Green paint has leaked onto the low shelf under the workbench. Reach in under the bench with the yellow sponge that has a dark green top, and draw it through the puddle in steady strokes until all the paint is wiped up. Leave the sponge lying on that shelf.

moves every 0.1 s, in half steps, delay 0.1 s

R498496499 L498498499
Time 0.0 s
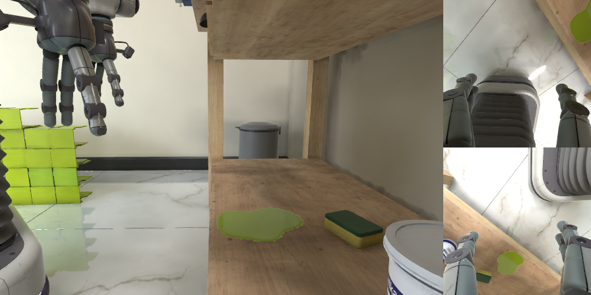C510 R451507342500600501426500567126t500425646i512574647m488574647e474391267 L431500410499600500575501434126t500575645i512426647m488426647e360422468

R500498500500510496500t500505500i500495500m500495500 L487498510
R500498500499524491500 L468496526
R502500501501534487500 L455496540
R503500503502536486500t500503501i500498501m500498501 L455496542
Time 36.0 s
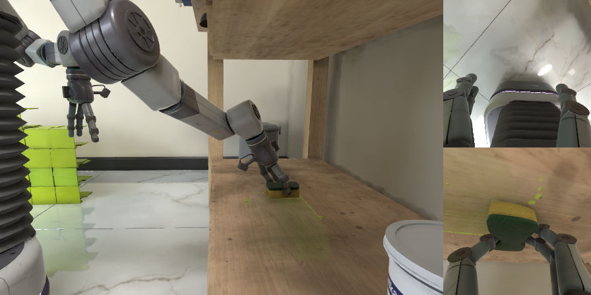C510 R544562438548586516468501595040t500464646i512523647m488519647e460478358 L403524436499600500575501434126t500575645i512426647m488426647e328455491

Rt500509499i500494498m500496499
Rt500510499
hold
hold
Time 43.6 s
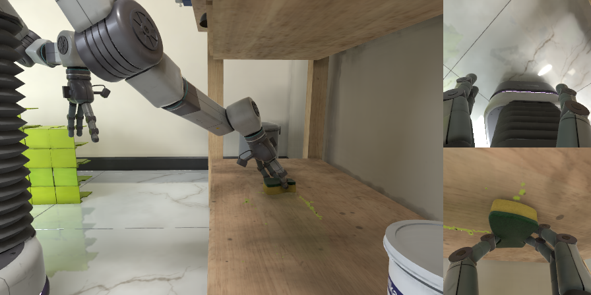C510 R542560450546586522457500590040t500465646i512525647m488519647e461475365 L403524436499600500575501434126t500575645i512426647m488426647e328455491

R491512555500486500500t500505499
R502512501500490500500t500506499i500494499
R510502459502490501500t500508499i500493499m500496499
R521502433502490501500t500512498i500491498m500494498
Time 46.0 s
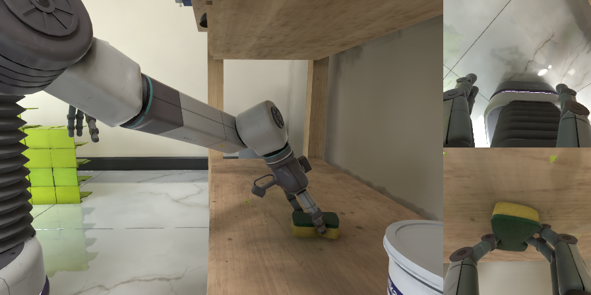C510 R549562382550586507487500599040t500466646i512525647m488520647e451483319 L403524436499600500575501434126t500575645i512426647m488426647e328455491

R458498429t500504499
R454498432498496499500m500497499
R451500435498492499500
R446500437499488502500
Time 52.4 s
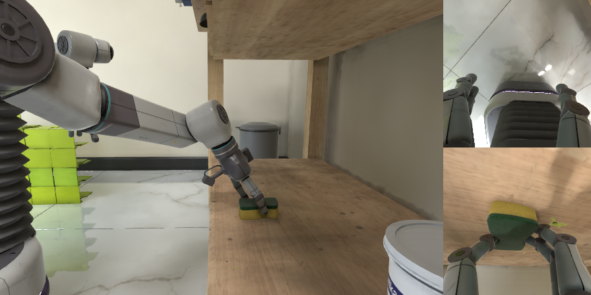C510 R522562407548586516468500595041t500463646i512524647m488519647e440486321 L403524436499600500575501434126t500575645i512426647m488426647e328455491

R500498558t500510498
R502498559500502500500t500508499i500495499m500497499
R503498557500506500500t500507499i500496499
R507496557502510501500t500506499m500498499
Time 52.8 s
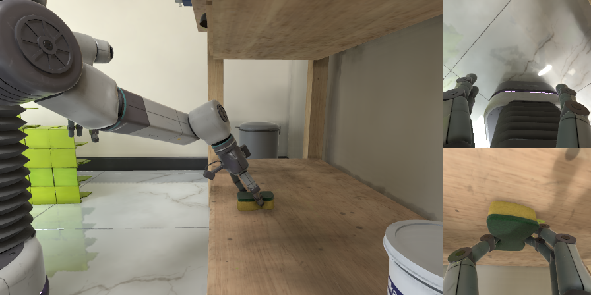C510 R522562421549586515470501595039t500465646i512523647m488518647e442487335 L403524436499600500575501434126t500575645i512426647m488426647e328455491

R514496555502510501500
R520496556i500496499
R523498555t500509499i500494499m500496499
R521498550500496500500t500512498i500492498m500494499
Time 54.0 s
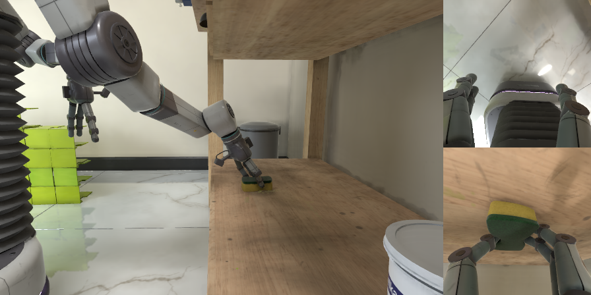C510 R527562453548586519463500593039t500464646i512523647m488518646e451480364 L403524436499600500575501434126t500575645i512426647m488426647e328455491

R488498549502494501500t500506499i500497499
R493498532t500507499i500496499m500498499
Rt500509499i500495499m500497499
R498498499t500512498i500493498m500495498
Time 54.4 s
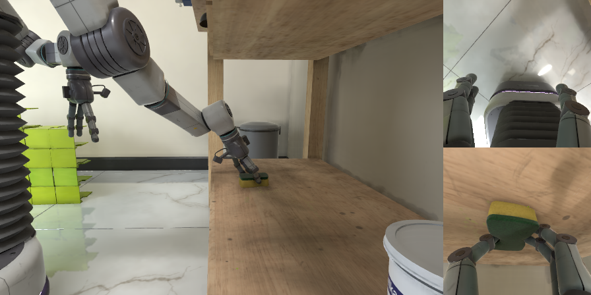C510 R525562462547586520460500592041t500463646i512524647m488519647e452475373 L403524436499600500575501434126t500575645i512426647m488426647e328455491

Rt500514498i500491498m500493499
hold
Rt500510498i500493498m500496499
Rt500507499i500496499
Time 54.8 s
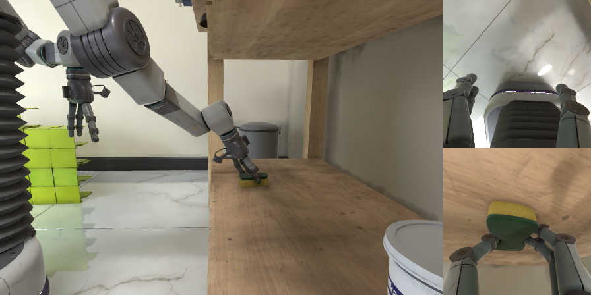C510 R525562462547586520460500592036t500466646i512522647m488517647e452475373 L403524436499600500575501434126t500575645i512426647m488426647e328455491

Ri500496499m500498499
Rt500506499
Rt500506499i500497499m500499500
Rt500505499
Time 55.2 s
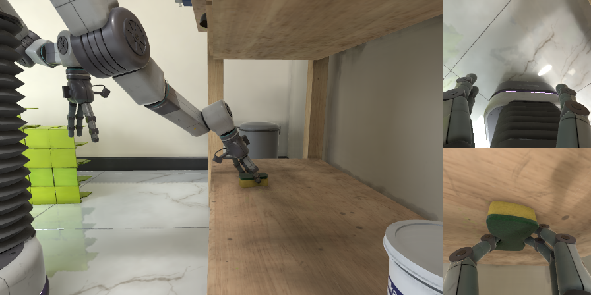C510 R525562462547586520460500592038t500465646i512523647m488518646e452475373 L403524436499600500575501434126t500575645i512426647m488426647e328455491

hold
hold
Rt500507499
Rt500510499i500494499m500496499
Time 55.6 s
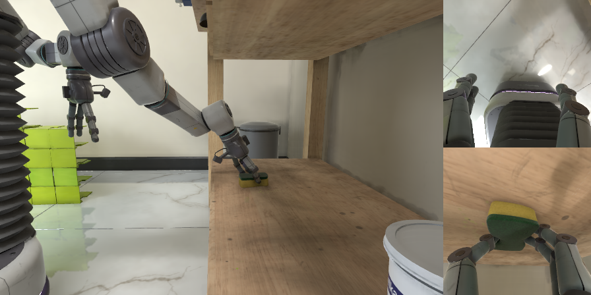C510 R525562462547586521460500592041t500464646i512524647m488519647e452475373 L403524436499600500575501434126t500575645i512426647m488426647e328455491

Rt500511498i500493498m500495498
hold
Rt500509499i500494499m500496499
Rt500507499i500495499m500498500
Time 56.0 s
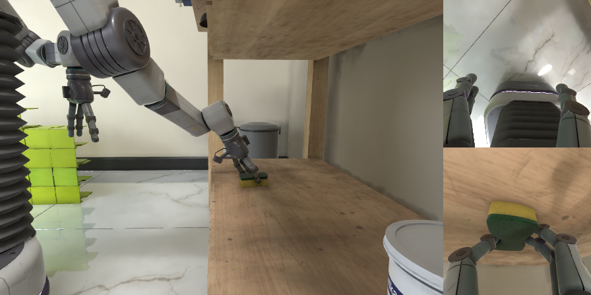C510 R525562462547586521460500592038t500465646i512523647m488518646e452475373 L403524436499600500575501434126t500575645i512426647m488426647e328455491

Ri500496499
Rt500506499i500496499m500498500
hold
Rt500506499i500496499
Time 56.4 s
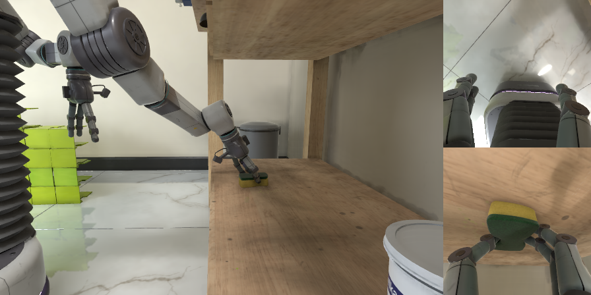C510 R525562462547586521460500592040t500464646i512523647m488519647e452475373 L403524436499600500575501434126t500575645i512426647m488426647e328455491

Rt500507499
Rt500509499i500494499m500496499
Rt500510499m500495499
hold
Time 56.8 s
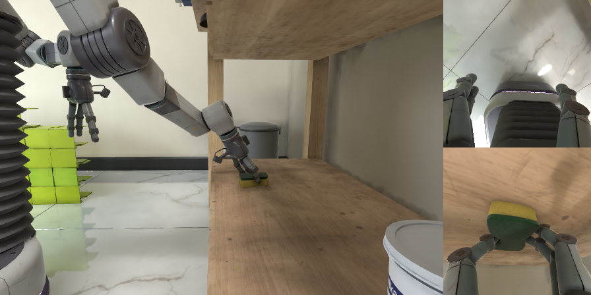C510 R525562462547586521460500592040t500464646i512523647m488519647e452475373 L403524436499600500575501434126t500575645i512426647m488426647e328455491

Rm500496499
Rt500507499i500495499m500497499
Ri500496499m500498499
Rt500506499
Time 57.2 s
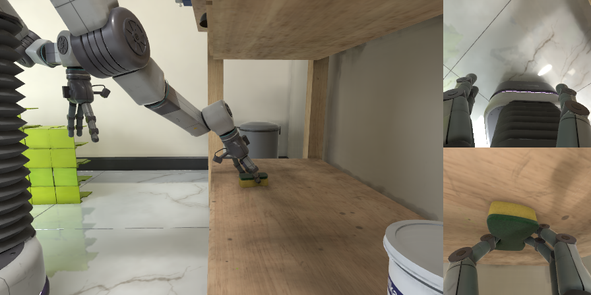C510 R525562462547586521460500592039t500465646i512523647m488518647e452475373 L403524436499600500575501434126t500575645i512426647m488426647e328455491

hold
Rt500506499i500496499m500498500
hold
Rt500509499i500494499m500496499
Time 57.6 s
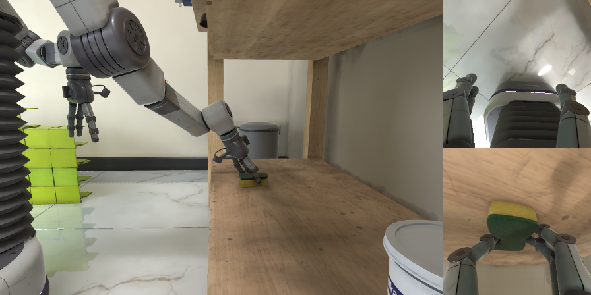C510 R525562462547586521460500592041t500464646i512524647m488519647e452475373 L403524436499600500575501434126t500575645i512426647m488426647e328455491

Rt500510499
hold
Rt500509499
Rt500507499i500495499m500497499
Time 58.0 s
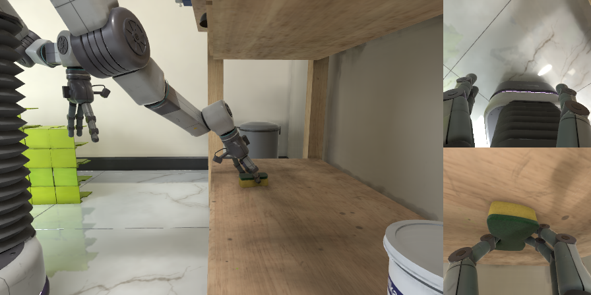C510 R525562462547586521460500592039t500465646i512523647m488519647e452475373 L403524436499600500575501434126t500575645i512426647m488426647e328455491

Rt500506499i500496499
Rm500498500
Rt500506499
Ri500496499
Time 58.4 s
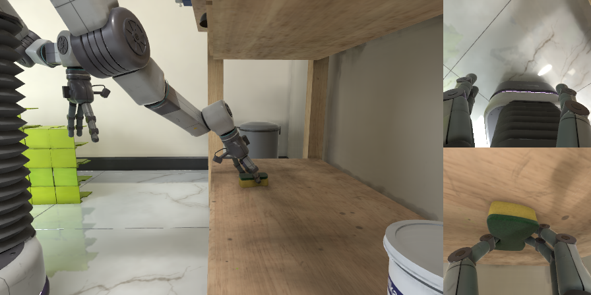C510 R525562462547586521460500592040t500464646i512524647m488519647e452475373 L403524436499600500575501434126t500575645i512426647m488426647e328455491

hold
Rt500507499i500495499m500497499
Rt500508499m500496499
hold
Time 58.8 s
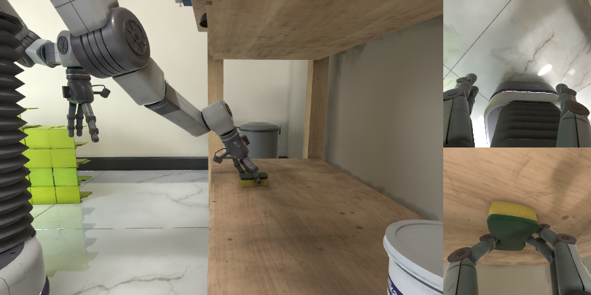C510 R525562462547586521460500592041t500464646i512524647m488519647e452475373 L403524436499600500575501434126t500575645i512426647m488426647e328455491

Rt500509499
hold
hold
Rt500508499
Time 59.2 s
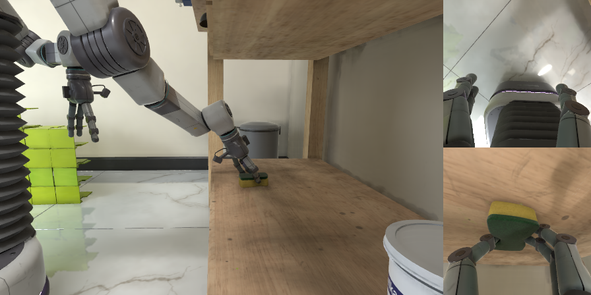C510 R525562462547586521460500592040t500464646i512524647m488519647e452475373 L403524436499600500575501434126t500575645i512426647m488426647e328455491

Rt500507499m500497499
Rt500506499i500497499m500499499
Rt500497501i500508501m500511502
R502496496t500484501i500525501m500529502
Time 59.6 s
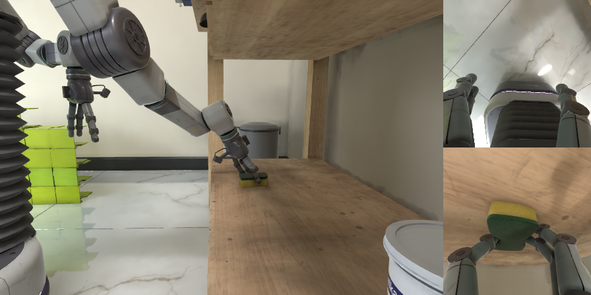C510 R525562462547586521460500592041t500464646i512524647m488520647e452475373 L403524436499600500575501434126t500575645i512426647m488426647e328455491

Rt500478500i500532499m500537500
R501496498t500480498i500529497m500530498
R499494497i500516497
R497484497t500496499i500506499
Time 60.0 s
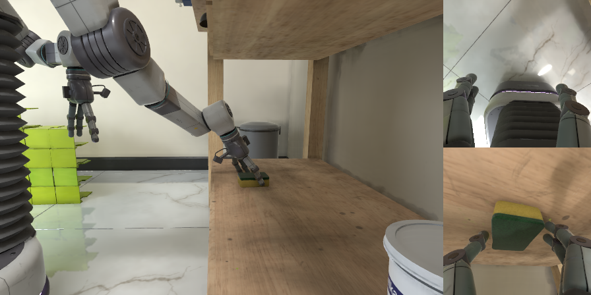C510 R525562462547586521460500592097t500442646i512556647m488555648e452475373 L403524436499600500575501434126t500575645i512426647m488426647e328455491

R489460489m500502499
R478436485
R464430481
R452438480
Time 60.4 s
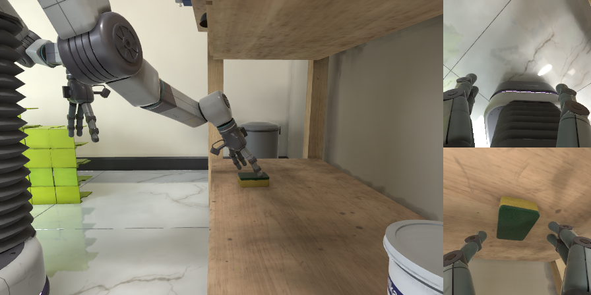C510 R522553460547586521460500592102t500440645i512559647m488559646e450479368 L403524436499600500575501434126t500575645i512426647m488426647e328455491

R444446477498500499500
R442450474
R440450473
R447458476
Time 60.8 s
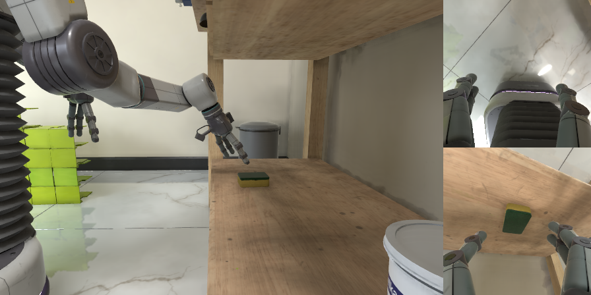C510 R509541455547586520460500591102t500440645i512559647m488559646e440485356 L403524436499600500575501434126t500575645i512426647m488426647e328455491

R469474487
hold
hold
hold
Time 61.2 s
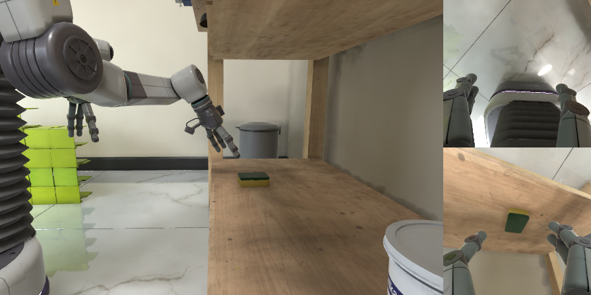C510 R505539453547586520460501592102t500440645i512559647m488559646e438486354 L403524436499600500575501434126t500575645i512426647m488426647e328455491

hold
hold
hold
hold
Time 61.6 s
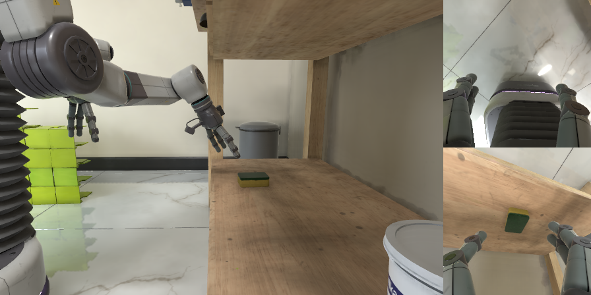C510 R505538453547586520460501592102t500440645i512559647m488559646e438486354 L403524436499600500575501434126t500575645i512426647m488426647e328455491

hold
hold
hold
hold
